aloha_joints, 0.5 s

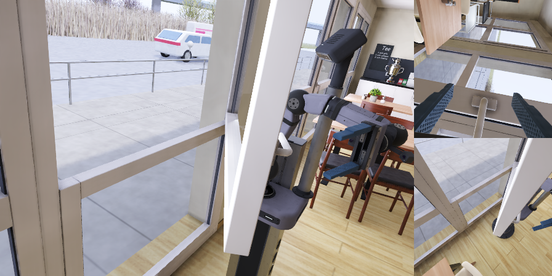R joints -84 5 95 -79 107 13, 343 249 1302, 90 -42 -12, 12 -5 99, 100. Torso joints 747. Camera 1063 300 1556, -80 -47 -37, -55 82 14
[-1.468, 0.090, 1.657, -1.381, 1.874, 0.219, 0.78, 0.747]

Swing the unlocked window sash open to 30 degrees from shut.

done
